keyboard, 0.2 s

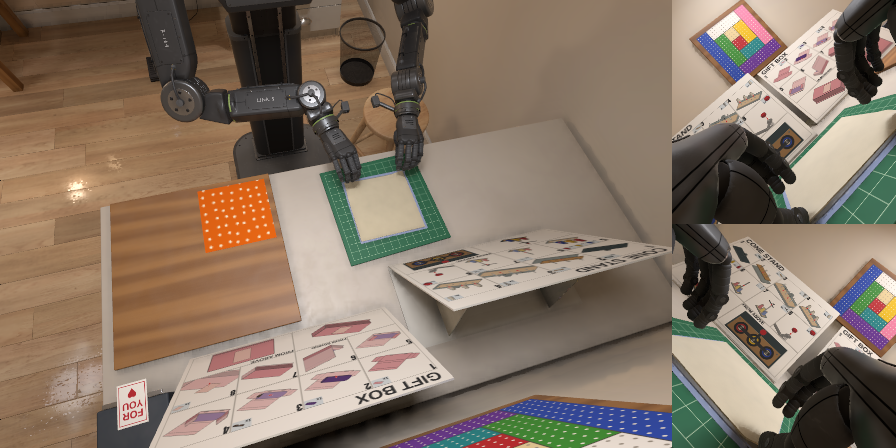R 86 739 461, 28 83 -48, 42 -56 -71, 21, tips 13 22 104, 17 56 105, 4 56 105, -10 56 102, -23 58 92. L 209 739 496, 0 83 -56, -1 56 83, 21, tips 13 -23 105, 18 -56 105, 3 -56 105, -10 -57 102, -23 -58 92. Base. Camera 1633, 6 91 40, 100 -6 0

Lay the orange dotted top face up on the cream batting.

R> a1 r5 w6 L> a2 r5 w6 x1
